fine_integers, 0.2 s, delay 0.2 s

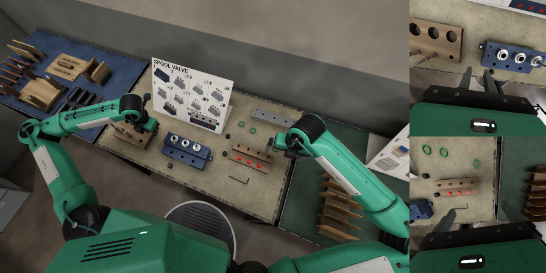R 504 -281 233, 0 0 -100, 0 -100 0, 110. L 455 271 189, 0 -1 -100, -10 -100 1, 28. Base. Camera 209 -113 942, 36 18 -92, 31 -95 -7
50393,-28100,23272,-31397,-2,-60,11000,45481,27117,18929,31317,-1544,52,2840,0,0,0

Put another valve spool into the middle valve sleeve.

50392,-28086,23287,-31399,-2,-62,11000,44962,37141,19739,31386,-1534,31,2840,2,11,0
